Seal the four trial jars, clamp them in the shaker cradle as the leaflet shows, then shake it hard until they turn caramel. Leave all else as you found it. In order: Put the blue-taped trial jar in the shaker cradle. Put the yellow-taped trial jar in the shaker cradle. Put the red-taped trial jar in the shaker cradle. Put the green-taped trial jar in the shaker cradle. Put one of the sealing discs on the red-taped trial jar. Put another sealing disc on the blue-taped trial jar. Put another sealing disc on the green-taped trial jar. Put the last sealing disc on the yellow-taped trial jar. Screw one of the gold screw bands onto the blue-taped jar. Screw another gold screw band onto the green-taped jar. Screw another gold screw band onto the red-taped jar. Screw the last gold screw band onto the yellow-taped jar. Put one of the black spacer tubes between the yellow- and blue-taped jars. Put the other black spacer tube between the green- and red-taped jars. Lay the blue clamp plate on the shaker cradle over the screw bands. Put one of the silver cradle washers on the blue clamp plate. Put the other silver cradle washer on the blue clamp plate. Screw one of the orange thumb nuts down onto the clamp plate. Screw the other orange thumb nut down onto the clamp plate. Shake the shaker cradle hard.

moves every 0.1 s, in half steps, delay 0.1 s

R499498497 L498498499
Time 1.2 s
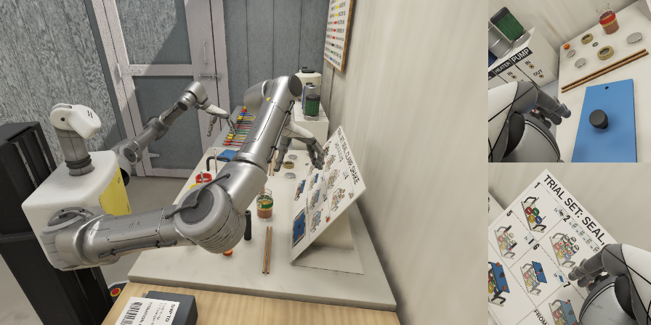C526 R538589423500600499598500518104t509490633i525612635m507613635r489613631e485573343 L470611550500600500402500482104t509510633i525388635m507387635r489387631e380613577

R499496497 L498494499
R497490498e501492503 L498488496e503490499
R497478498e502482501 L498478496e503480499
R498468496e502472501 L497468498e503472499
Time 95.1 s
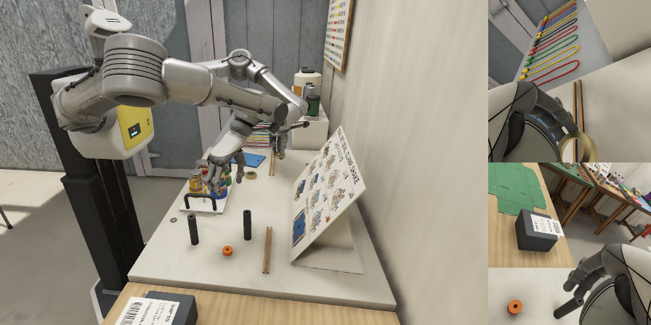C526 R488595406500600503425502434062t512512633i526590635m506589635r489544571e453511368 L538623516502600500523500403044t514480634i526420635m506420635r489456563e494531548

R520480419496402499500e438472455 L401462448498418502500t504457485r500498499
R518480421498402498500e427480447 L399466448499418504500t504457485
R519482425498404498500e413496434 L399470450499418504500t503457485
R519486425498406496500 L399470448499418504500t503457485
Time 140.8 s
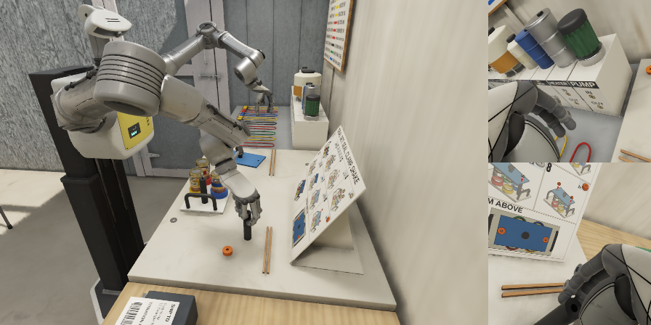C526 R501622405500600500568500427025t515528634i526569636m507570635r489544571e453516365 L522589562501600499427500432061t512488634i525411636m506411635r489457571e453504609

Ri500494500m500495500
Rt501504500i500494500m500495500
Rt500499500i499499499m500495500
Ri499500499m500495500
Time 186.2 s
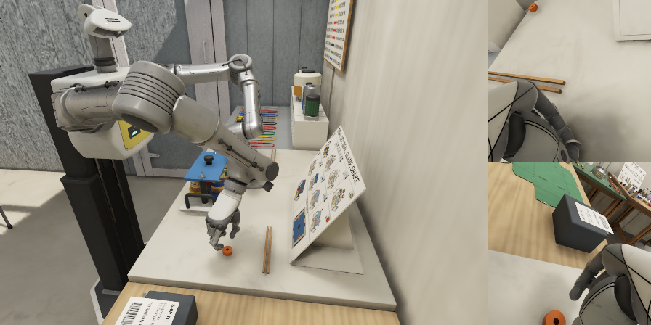C526 R486632389500600500439500421019t516526622i517575623m507547580r489543571e458524368 L506641490486598486428480434000t519455622i520442624m507451568r489453561e495537550

L503498506505500493500t500501500i500499500r500500501
L505496507512500486500r500500501
L503492508516500482500t500501500i500499500
L503488506516500482500t500501500i500499500
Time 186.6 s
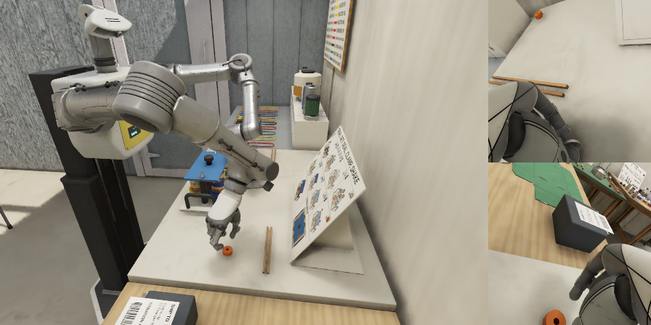C526 R486632389500600500439500421019t516526622i517575623m507547580r489543571e458524368 L507641491491599491427488433000t518457622i520441624m507451568r489453561e495537547

L502484504512500486500t500504500i500496500
L504482501509500491500t499508500i499493500m500501504r500502503
L502478500505500495500t498510500i498490500m500502508r500501505
L500478500t498511500i498489500m500502508r500501506
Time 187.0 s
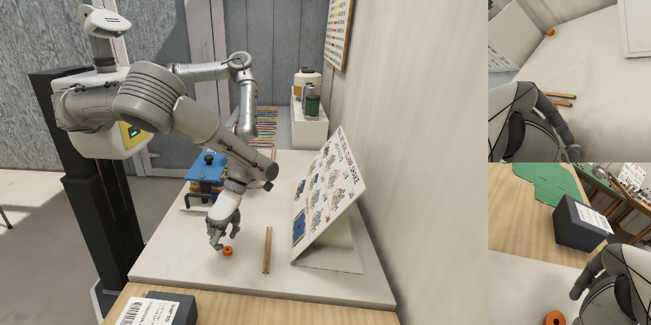C526 R486632389500600500439500421019t516526622i517575623m507547580r489543571e458524368 L509638491500600499426500433002t518462622i519436624m507452570r489455563e495534541

L498486500t498511500i498489500m499500507r500501506
Lt498511500i499490500r500502505
Lm500499503
hold
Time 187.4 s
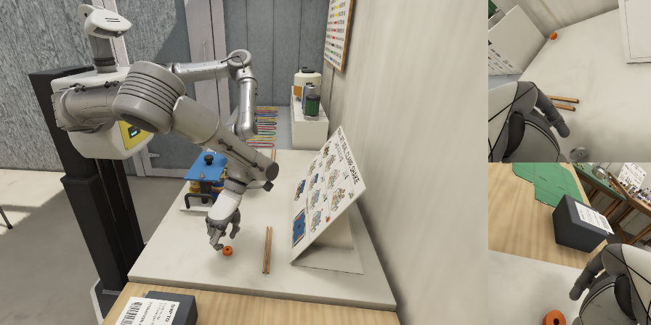C526 R486632389500600500439500421019t516526622i517575623m507547580r489543571e458524368 L509636491500600500426500433022t515475622i517422624m506453579r489456570e494532541

Lm500500501
L494506499
L489514495
L487514492
L485510490
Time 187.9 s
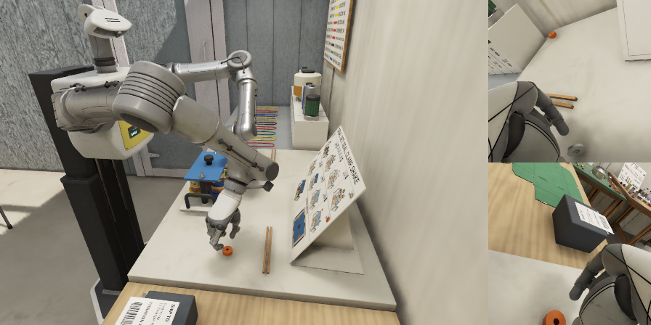C526 R486632389500600500439500421019t516526622i517575623m507547580r489543571e458524368 L508637490500600500426500433025t515478622i517420624m507453580r489457571e495534540

L485504490
L487500492
L489496491
L489496493
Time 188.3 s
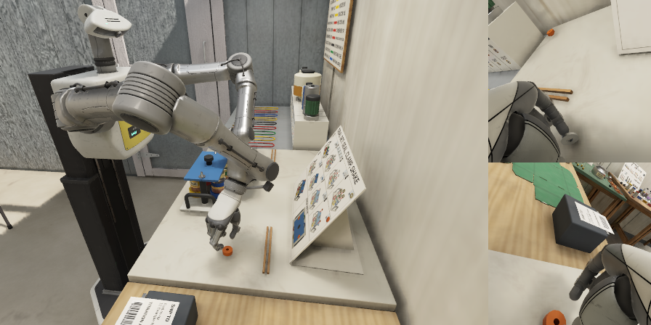C526 R486632389500600500439500421019t516526622i517575623m507547580r489543571e458524368 L506639488500600500426500433025t515478622i517420624m506453580r489457571e495535537

L496492500
L505486507
L510484513
L510486513
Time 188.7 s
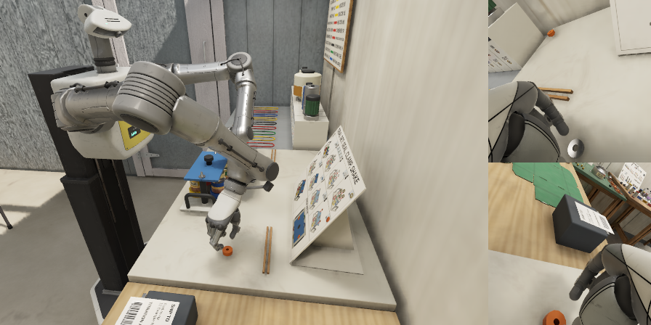C526 R486632389500600500439500421019t516526622i517575623m507547580r489543571e458524368 L505637488500600500426500433025t515478622i517420624m506453580r489457571e494534537

L505492509
hold
hold
L498508502t500498500i500502500
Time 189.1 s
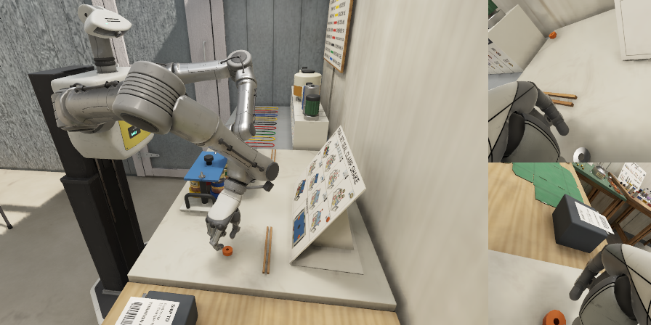C526 R486632389500600500439500421019t516526622i517575623m507547580r489543571e458524368 L506636489500600500426500433025t515478622i517420624m506453580r489457571e494533539

L498516502t500497500i500503499
L498524502t500491498i501510497m500500498r500499498
L500526504t500499500i500501500m500500501r500500501
L500522504t500501500i500499501m500500501r500500501
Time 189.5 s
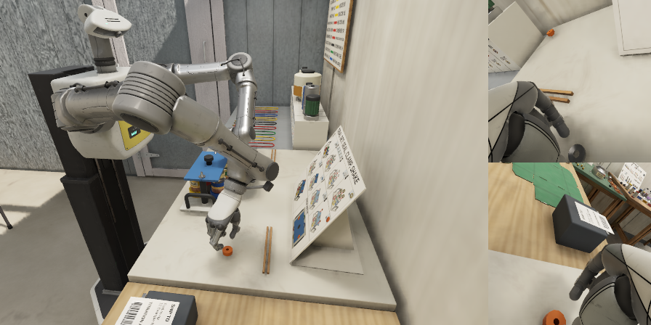C526 R486632389500600500439500421019t516526622i517575623m507547580r489543571e458524368 L506640489500600500426500433017t516473622i518427622m507453579r489456570e495535538

L498514502t499503501
hold
hold
L498502502
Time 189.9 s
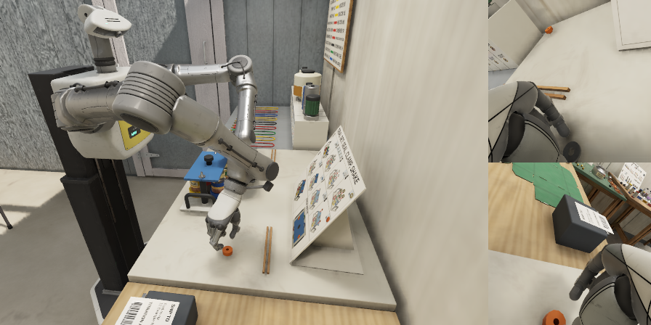C526 R486632389500600500439500421019t516526622i517575623m507547580r489543571e458524368 L507642489501600500426501432021t515475622i517423623m507453581r489457571e495537537

hold
Lt501498500i500501500
Lt501494500i500505501
Lt502491500i501508501
Lt502489500i501511501
Lt500498499i500502499m500500499
Lt501494498i501506498m500500498r500500498
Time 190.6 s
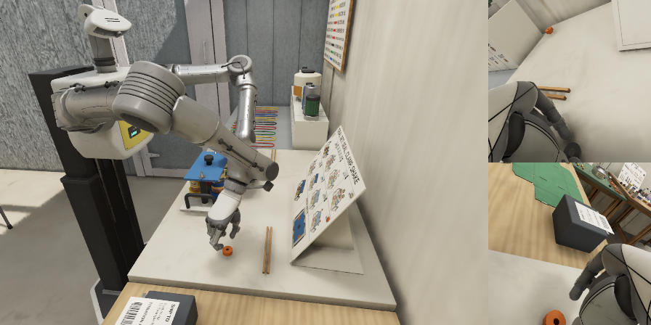C526 R486632389500600500439500421019t516526622i517575623m507547580r489543571e458524368 L507642490501600500426501432010t517467622i518430624m507453580r489457571e495537538

Lt501492498i502508497m500500496r500500497
Lt501491498r500500497
L498496500t501492498i501508498m500500497r500500497
L498474500t501492498m500500497r500500497
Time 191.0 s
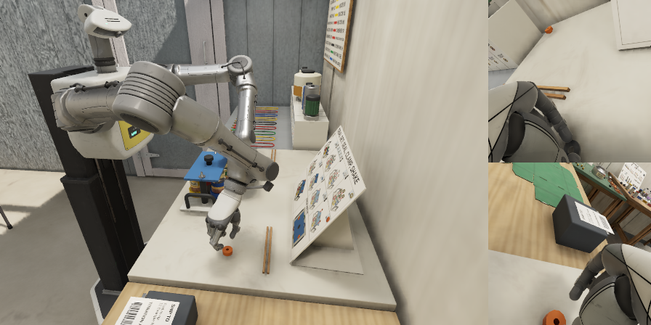C526 R486632389500600500439500421019t516526622i517575623m507547580r489543571e458524368 L507642489501600500426500432006t517464622i519432623m507453577r489457569e495538538

L498446500t501492498m500500497r500500497
L494418501t501492498m500500497r500500497
L490404501500498500500t501492497m500500497r500499497
L482394504
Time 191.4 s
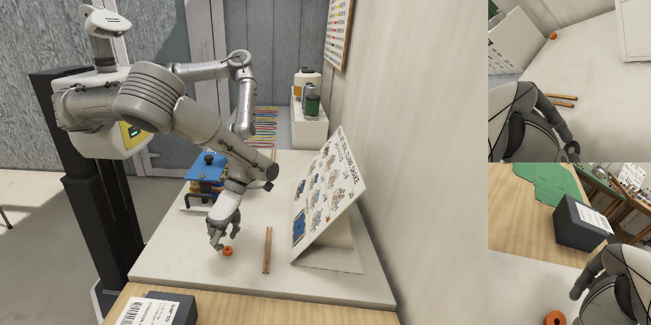C526 R486632389500600500439500421019t516526622i517575623m507547580r489543571e458524368 L506632489501600500426500433005t517464623i518433624m507453573r489456565e494530540

L471394510500498500500t501492497m500500497r500499497
L453402514500496500500
L436416516500492502500t501493497m500499497r500499498e479440513
L418440520502490502500
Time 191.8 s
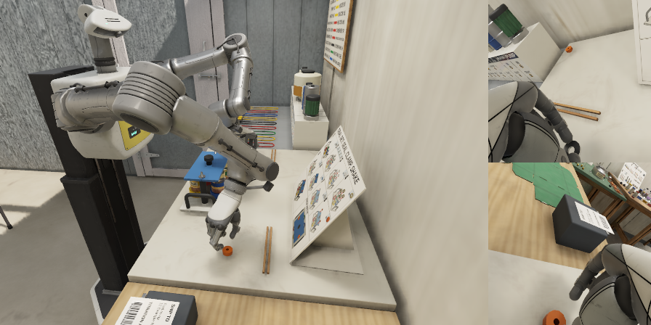C526 R486632389500600500439500421019t516526622i517575623m507547580r489543571e458524368 L501611490501600499427501431006t517464622i518432624m507453570r489455562e491516545

L402460524502490502500
L394482525500490502500r500499499
L394498523500490502500
L413512517502492502500
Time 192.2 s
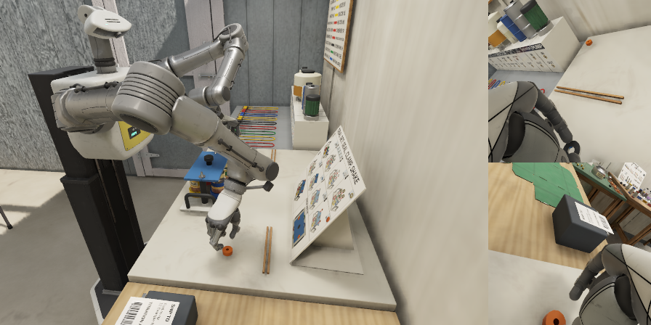C526 R486632389500600500439500421019t516526622i517575623m507547580r489543571e458524368 L482602495501600499432500426006t517464622i518432624m507452568r489454561e488508544

L439518512502494502500
L467514508
L487506506
hold
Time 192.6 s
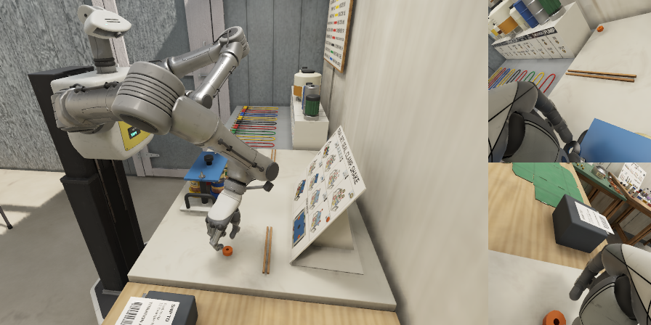C526 R486632389500600500439500421019t516526622i517575623m507547580r489543571e458524368 L469605497501600500435501424006t517464622i518432624m507452568r489454560e489511537

hold
L496504500
L494508499
L494510499
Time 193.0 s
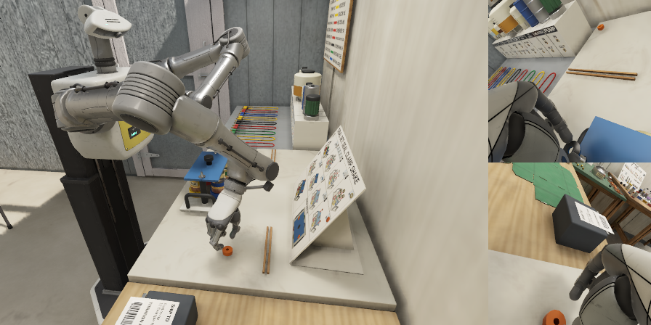C526 R486632389500600500439500421019t516526622i517575623m507547580r489543571e458524368 L469605497501600500435500424006t517464622i518432624m507452568r489454560e489512537

L496510500
L498510502
L498510502
L498510502
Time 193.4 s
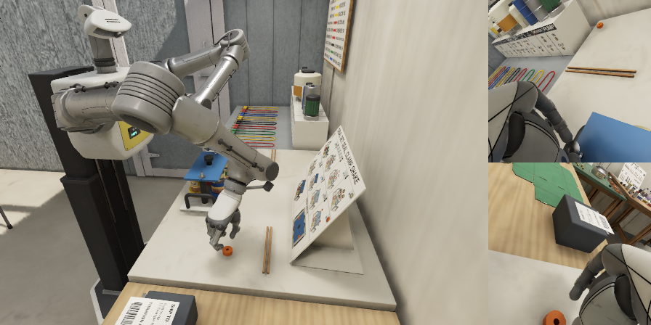C526 R486632389500600500439500421019t516526622i517575623m507547580r489543571e458524368 L468607497501600500435501424006t517465622i518433623m507452568r489454560e490513536

hold
Lt500495499i500503500m500500501r500500501
Lt501494499m500500502r500501502
hold
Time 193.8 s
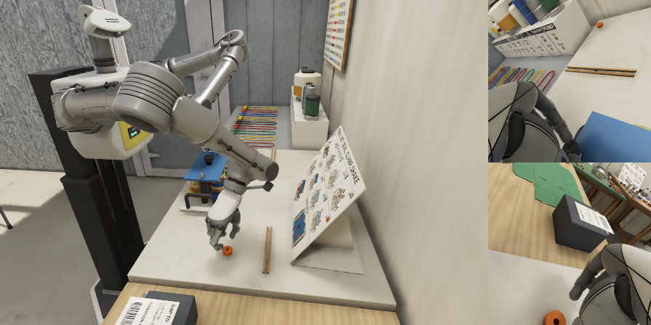C526 R486632389500600500439500421019t516526622i517575623m507547580r489543571e458525368 L468608497501600500435501424006t517465622i519434622m507452568r489454560e490514536

L498494500t501494498i501504499m500500502r500501502
L496486500t501493498i501506498
L496480502t500495499i501505499m501500500
L498480502t499503502i499498502m500501510r500502509e495480509
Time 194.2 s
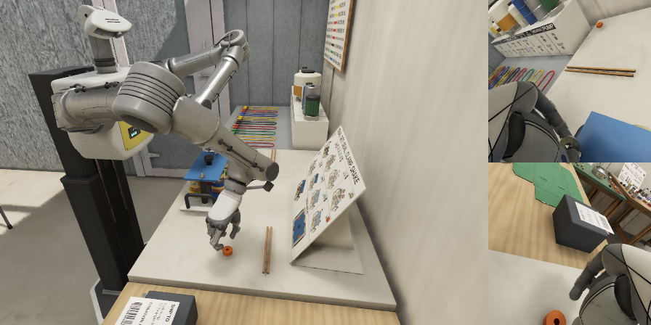C526 R486632389500600500439500421019t516526622i517575623m507547580r489543571e458524368 L468607497501600500435500424000t518460621i519437622m507452571r489455563e490514536

L498486502t499504502r500502508
Li499497502r500501506
Lr500500502
hold
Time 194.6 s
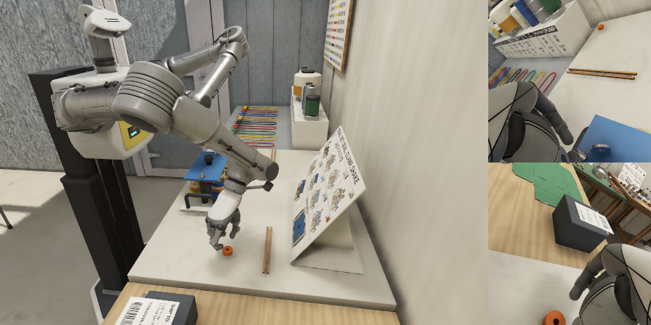C526 R486632389500600500439500421019t516526622i517575623m507547580r489543571e458524368 L468605497501600500435500424002t518462623i518435624m507453580r489457570e489511536

hold
hold
L504498498500490500500
L511496491500480500500t500504500i500497500
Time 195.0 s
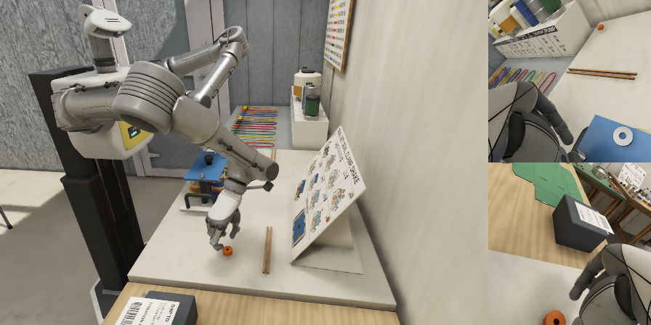C526 R486632389500600500439500421019t516526622i517575623m507547580r489543571e458524368 L468605497501600500435500424002t518462623i518435624m507453580r489457571e489511536

L518500484500470500500t499507500i499494500
L522502479500466500500t499510500i499491500
L523504477500462500500t498511500i498489500
L523504477500462500500t499510499i499491499
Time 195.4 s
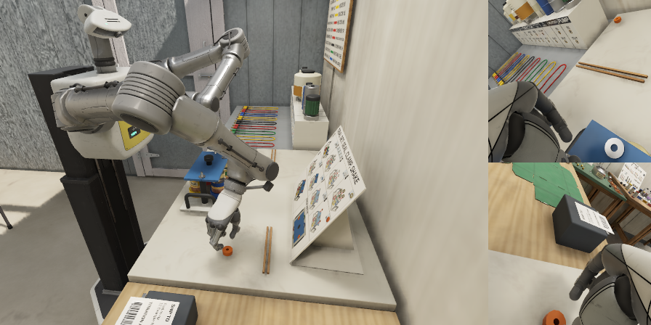C526 R486632389500600500439500421019t516526622i517575623m507547580r489543571e458524368 L472605494500600501451501413011t517468623i518430624m507453580r489457571e490513535

L521504477498462498500i499494499
L519504477498464498500t500503500
L516502482500470500500i500499500
L512500486500478500500
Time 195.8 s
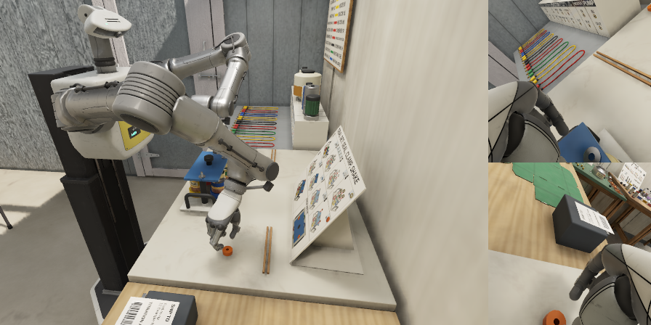C526 R486632389500600500439500421019t516526622i517575623m507547580r489543571e458524368 L477606488501600500477501403025t515478622i517421623m507453580r489457571e491517533

L507498493498488498500
hold
L498498502500500500500
L498500502500500500500
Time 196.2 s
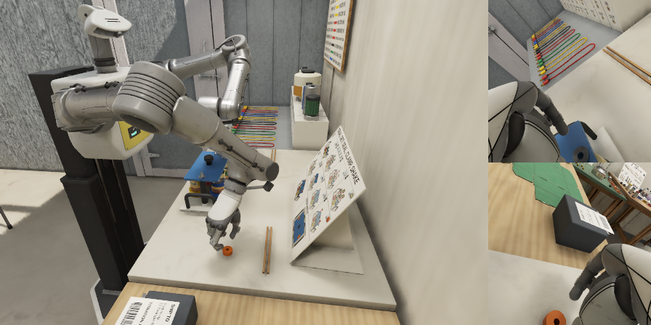C526 R486632389500600500439500421019t516526622i517575623m507547580r489543571e458524368 L479606486501600500487500401025t515478622i517420623m507453580r489457571e491518532

L498502502t500498500i500501500
L499508504t500499500
L499516506t501493499i501507499m500500498r500500499
L497524506t500499500i500501500m500500499r500499500
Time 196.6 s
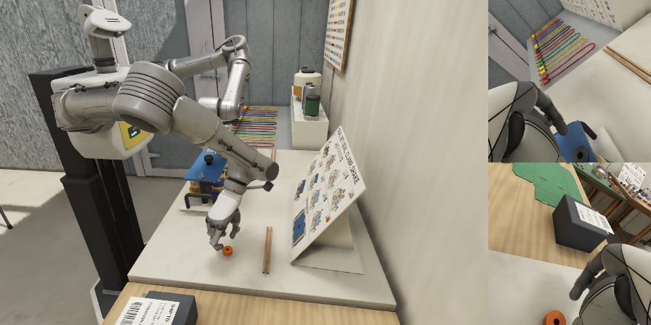C526 R486632389500600500439500421019t516526622i517575623m507547580r489543571e458524368 L479607486501600500488501401024t515477622i517421623m507453580r489457571e491519532

L497526504t500497500i500503500
L499520504t500501501i500499501m500500501r500500501
L498514502t500501500
Lt500501500
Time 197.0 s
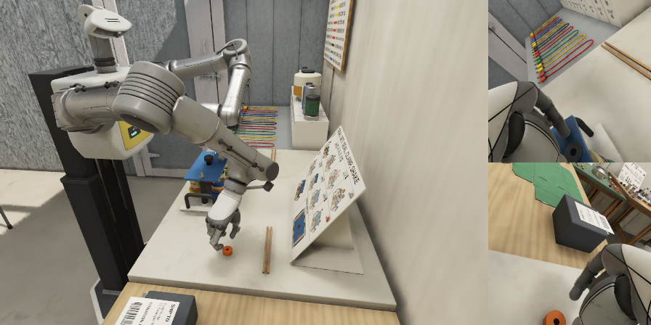C526 R486632389500600500439500421019t516526622i517575623m507547580r489543571e458524368 L479612487500600501487501401019t516474622i517424623m507453579r489456571e492522531

L496502502
hold
hold
Lt501496500i500503500
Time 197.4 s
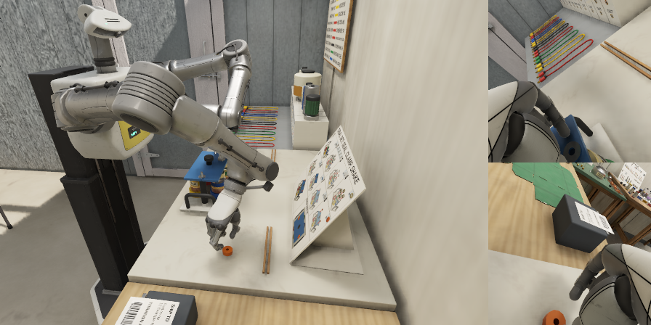C526 R486632389500600500439500421019t516526622i517575623m507547580r489543571e458524368 L479612487501600501487501401020t516475622i518424623m507453580r489457572e492523531

Lt501493500i500506500
Lt502490500i501510501
Lt500499500i500502501
Lt500496499i500503499m500500499r500500499
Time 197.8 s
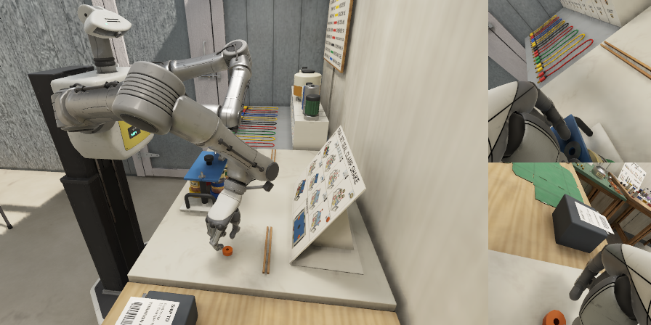C526 R486632389500600500439500421019t516526622i517575623m507547580r489543571e458524368 L479612487501600501487501401012t517469622i518429623m507453580r489457572e492523531

Lt501494498i501505498m500500497r500500497
Lt501492498i501506498m500500496r500500497
Lt500495499r500500497
L498488502t500496500i500504500m500500497r500500497
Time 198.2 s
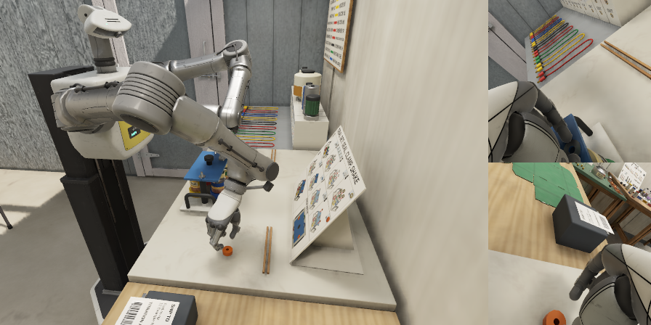C526 R486632389500600500439500421019t516526622i517575623m507547580r489543571e458524368 L479612487501600501487501401007t517465621i519433622m507453577r489457569e492523531

L498470502m500500497r500500497
L495454507t500496499i501504499m500500497r500500497
L490448513500504500500t500495498i501505498m500500497r500499497
L475462527500508500500t500496499i500504499e493468523
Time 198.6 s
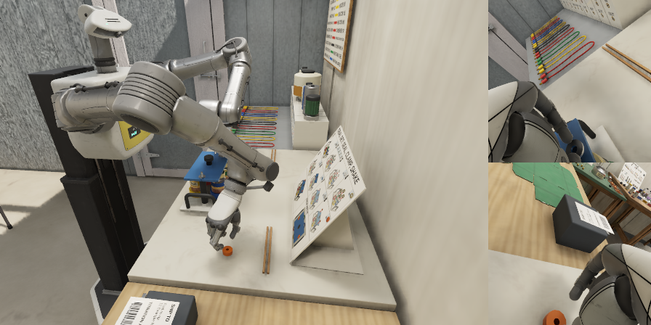C526 R486632389500600500439500421019t516526622i517575623m507547580r489543571e458524368 L479607487501600500487500401005t517464622i518433623m507453574r489457566e491519533

L459488543500514500500i500504499r500499499e495480523
L456506548500514500500t500496499
L461510543500512502500t500495499i501505498m500499499r500499499
L473508528500508502500t500494498i501506497m500499498r500499498
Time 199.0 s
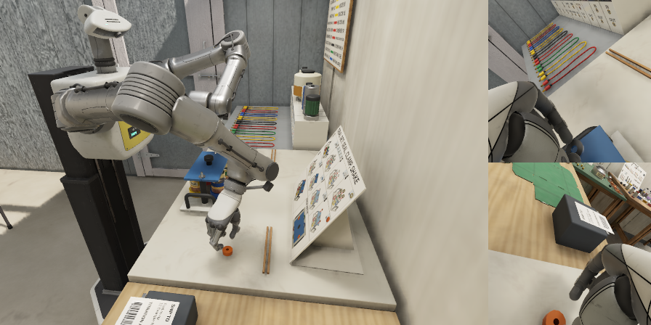C526 R486632389500600500439500421019t516526622i517575623m507547580r489543571e458524368 L473603493501600500480500402005t517464622i518433624m507453572r489455564e490514537

L488504514t500493498i501507497m500499498
Lt500494498i501506497m500499498r500499498
L498500502502500500500t500497499i501504498m500500499
Lt500497499m500501501r500500501
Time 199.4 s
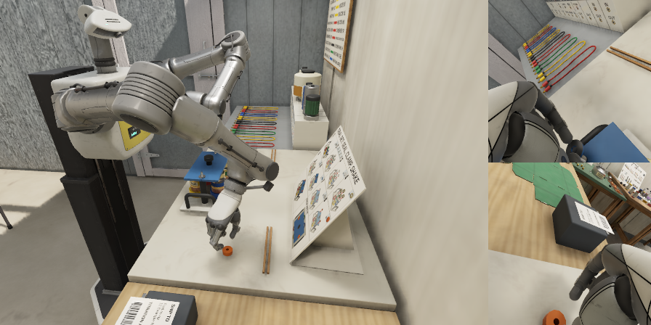C526 R486632389500600500439500421019t516526622i517575623m507547580r489543571e458524368 L469605498500600500476500403006t517464622i518433624m507452570r489454562e490515539

Lm500501502
L496500502r500501502
L492502501
L492504501
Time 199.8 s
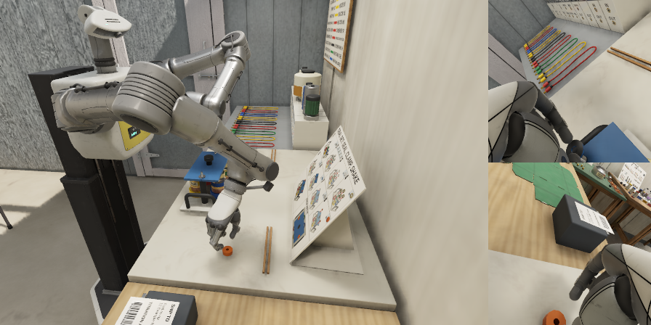C526 R486632389500600500439500421019t516526622i517575623m507547580r489543571e458524368 L469605498500600501476501403006t517465623i519434623m507452570r489454562e490515538

L494504501
hold
hold
L498500502t500496499m500500501r500500501
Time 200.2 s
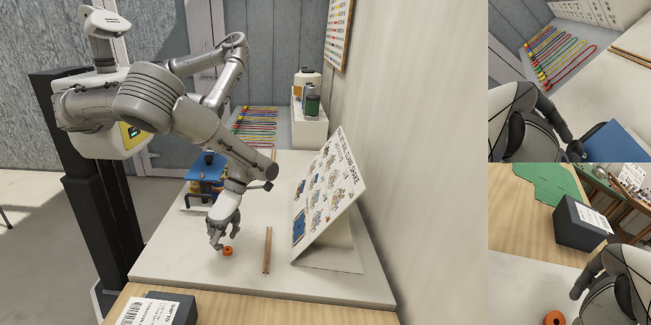C526 R486632389500600500439500421019t516526622i517575623m507547580r489543571e458524368 L468606498500600501476501403006t517465623i519434623m507452571r489455563e491516537

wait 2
L498502502
L496504502
L496506502
L498506502
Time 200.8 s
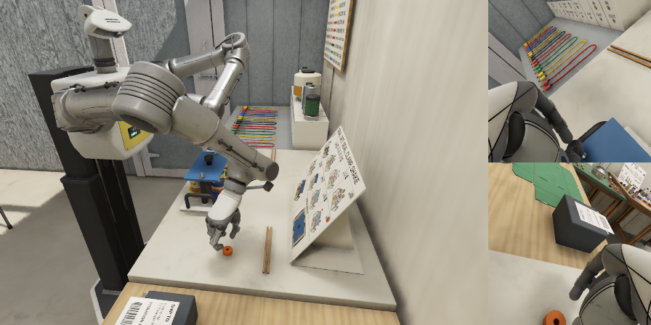C526 R486632389500600500439500421019t516526622i517575623m507547580r489543571e458524368 L468607498500600501476501403006t517465623i519434623m507452572r489455564e491516537

L498504502
L498502500
hold
hold
